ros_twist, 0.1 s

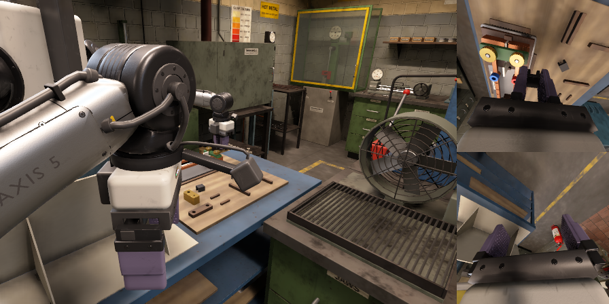R 346 -357 298, 0 0 -100, 0 -100 0, 94. L 442 449 123, 0 1 -100, 70 -72 0, 22. Base. Camera 411 -615 510, 5 93 -37, 100 -5 3

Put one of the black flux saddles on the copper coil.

right_twist: {linear: {x: 0.000, y: 0.000, z: 0.000}, angular: {x: 0.00, y: 0.00, z: 0.00}}
right_gripper: {position: 0.094}
left_twist: {linear: {x: -0.197, y: -0.003, z: 0.000}, angular: {x: 0.00, y: 0.00, z: -0.09}}
left_gripper: {position: 0.016}
cmd_vel: {linear: {x: 0.000, y: 0.000}, angular: {z: 0.00}}
